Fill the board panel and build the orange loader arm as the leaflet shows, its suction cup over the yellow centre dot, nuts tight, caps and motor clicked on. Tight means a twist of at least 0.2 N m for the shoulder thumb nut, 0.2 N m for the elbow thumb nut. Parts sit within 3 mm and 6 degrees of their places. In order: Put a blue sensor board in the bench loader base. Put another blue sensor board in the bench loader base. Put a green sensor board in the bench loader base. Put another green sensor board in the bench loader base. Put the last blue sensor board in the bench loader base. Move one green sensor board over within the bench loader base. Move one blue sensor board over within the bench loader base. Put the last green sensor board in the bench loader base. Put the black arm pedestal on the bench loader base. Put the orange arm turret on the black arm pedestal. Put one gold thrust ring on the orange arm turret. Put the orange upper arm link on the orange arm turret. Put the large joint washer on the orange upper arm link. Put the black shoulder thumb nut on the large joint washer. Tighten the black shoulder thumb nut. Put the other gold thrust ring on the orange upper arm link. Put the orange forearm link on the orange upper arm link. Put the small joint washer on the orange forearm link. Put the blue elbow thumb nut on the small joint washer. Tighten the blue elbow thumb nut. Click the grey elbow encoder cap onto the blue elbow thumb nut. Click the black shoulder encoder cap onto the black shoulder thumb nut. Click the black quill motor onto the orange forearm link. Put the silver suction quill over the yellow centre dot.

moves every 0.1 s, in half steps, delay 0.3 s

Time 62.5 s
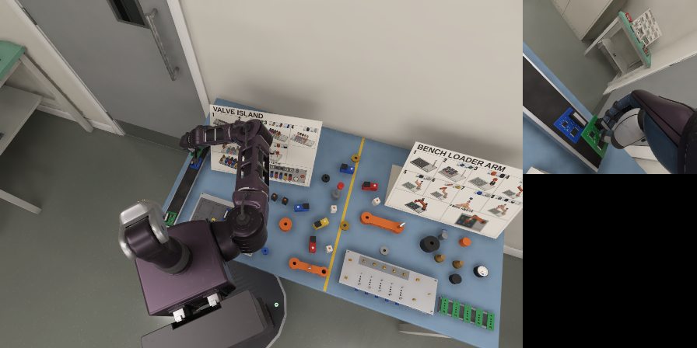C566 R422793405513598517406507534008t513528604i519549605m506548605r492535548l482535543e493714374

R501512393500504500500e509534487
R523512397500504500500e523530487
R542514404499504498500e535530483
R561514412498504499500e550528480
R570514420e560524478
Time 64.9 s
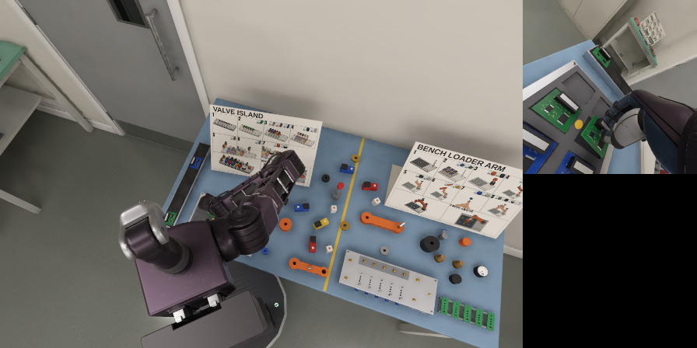C566 R446805349514598516408507539008t513528604i519549605m506548605r492535547l482535543e517733360

R499500498500490500500
Re497492505
hold
hold
R499500498
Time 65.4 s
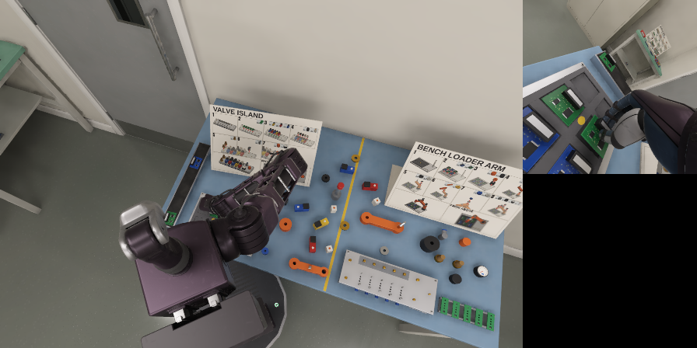C566 R446805349512598518404507529008t513528604i519549605m506548605r492535547l482535543e518731361

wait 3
R498506499500502500500
R495510497
R495514497500502500500
R498514499
R502510499
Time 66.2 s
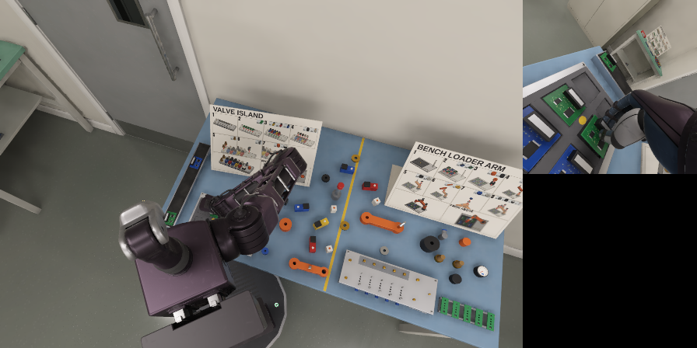C566 R446806348512598518405507529008t513528604i519549605m506548605r492535547l482535543e518731361

R502504499
R507504502
R509502503
R509502503
R507504502
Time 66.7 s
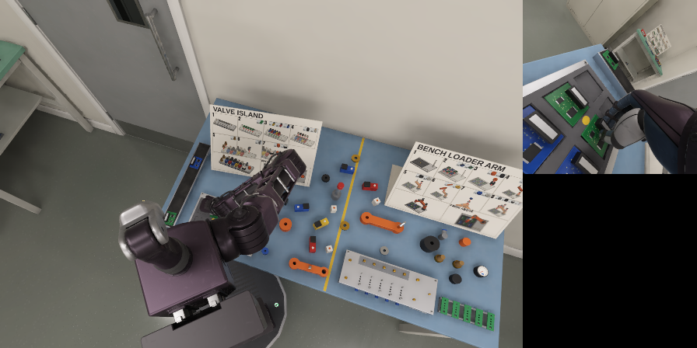C566 R446808348512598517405507530008t512528604i519549605m506548605r492535547l482535543e518732360

R498504499t500509497i500494498r500501500
R490504495
R491504497
R493502498
Rt500512497i500498500m499496499
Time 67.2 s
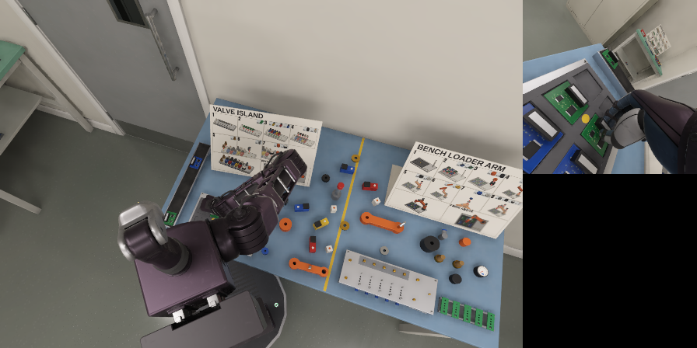C566 R446808349512598518405506530007t512528604i520548605m506548605r492536547l482535543e517732360

hold
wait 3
Rt500506498i500499500m500498499
Rt500500499i500500501m501500500
Rt500498500i500502500m500502500
Rt500497500i500505500m500505500
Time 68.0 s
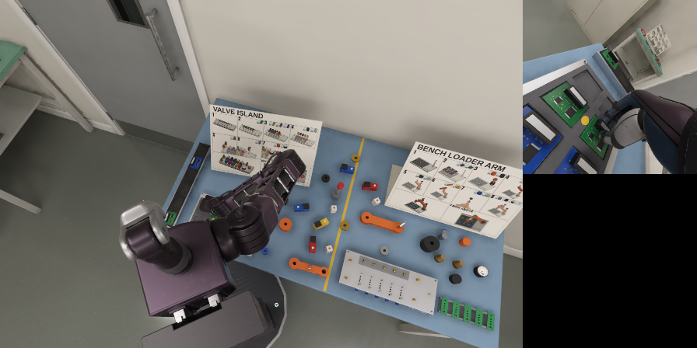C566 R446808349513598518405507530008t512526605i520546605m505547605r492536547l482535543e517733360

R498500499t500496500i501509500m499508500r500500501l500500501
Rt501497500i501511501m500507500r500499504l501497503
R498500499t501499500i501512502r500499503l500499503
Rt501502500i501511502r500498505l500498505
Ri500510502r500500503
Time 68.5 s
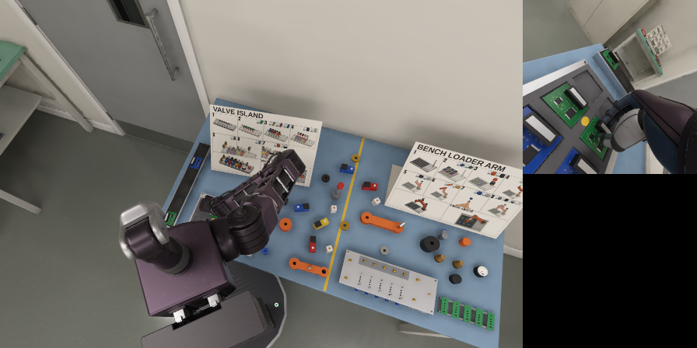C566 R445808349512598518405507530016t512522604i519548604m505553605r492536548l482535543e517733360

R498492501r500501503l501499503
R499472502i501509502r500500502
R489454520i501502500r500499502l501500501
R479448548497502503500i500495500e496452528
R468454573493502504500i500494499
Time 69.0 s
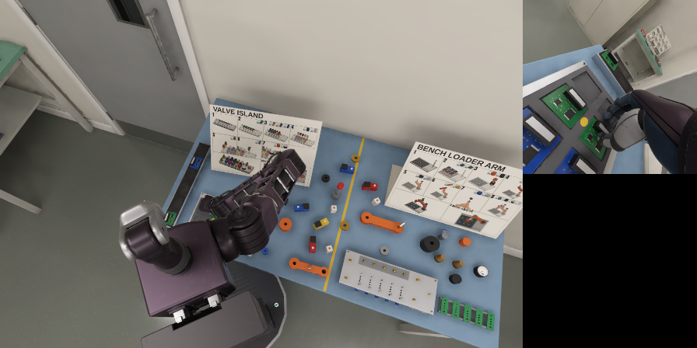C566 R445806349512598518405507530023t513523604i520562606m505556605r492535554l482532549e517731361

R462464587491502505500
R458472590492502507500i500498500
R457476593492502507500i500499500
R458480594492502507500e463454528
R459482592492502507500
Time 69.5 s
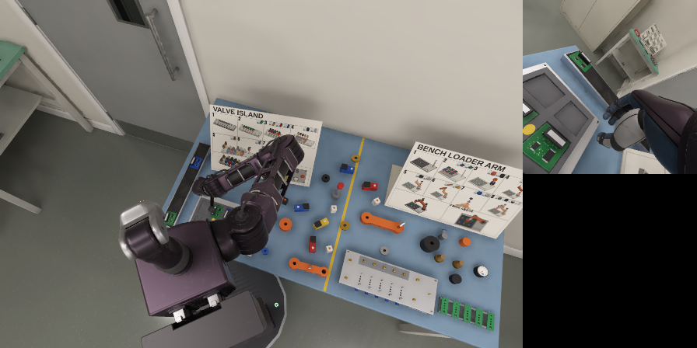C566 R438795367509599512405505531020t513523604i520556605m505556605r492534555l483533550e514720368

R459486592492502507500
R460488589492502507500
R462492583494502506500
R469498570494502506500
R476506553e440480508
